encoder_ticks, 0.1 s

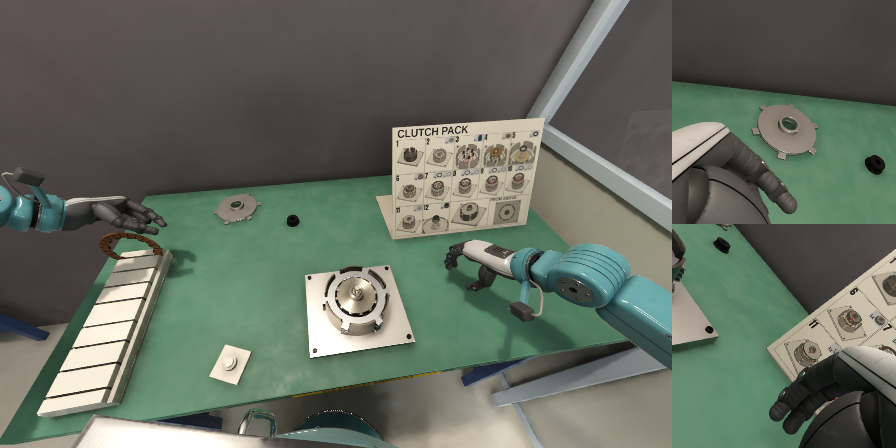R joints 22 61 -31 122 49 -52 15, 445 -246 68, 10 6 -99, 85 52 12, 40, tips 15 19 124, 23 74 125, 7 74 125. L joints -3 70 13 90 109 -63 31, 443 430 160, -1 -83 -55, -89 -24 39, 9, tips 15 -30 125, 16 -64 125, 6 -43 74. Torso joints 340. Base. Camera 135 8 545, 67 7 -74, 10 -100 0
2293,2737,1693,3437,2607,1457,2214,40,15,19,124,23,74,125,7,74,125,2012,2849,2192,3073,3291,1330,2398,9,15,-30,125,16,-64,125,6,-43,74,340,0,0,2048

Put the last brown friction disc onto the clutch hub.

2294,2737,1693,3437,2607,1456,2215,40,15,19,124,23,75,125,7,75,125,1954,2845,2291,3049,3256,1320,2305,9,15,-30,124,15,-64,125,6,-43,74,340,0,0,2048
